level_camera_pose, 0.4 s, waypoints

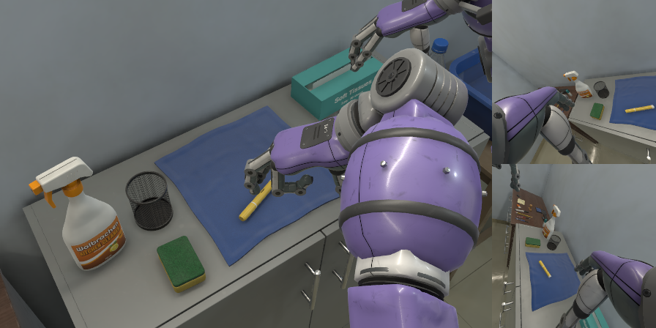R 235 560 687, 0 100 0, -98 0 21, 96, tips 15 -12 123, 21 106 124, 4 106 125, -13 107 122. L 61 529 405, 0 100 0, 98 0 -21, 96, tips 15 12 123, 24 -105 124, 6 -106 125, -10 -40 69. Camera 889, -2 76 65, 100 2 0
R559640422500600500402500521096t500500500i500500500m500500500r500500500 L515632351500600500598500479096t500500500i500500500m500500500r500500500

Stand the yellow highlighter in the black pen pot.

L513638356500600502597500475080t500488501i500515501m500513500r500499497
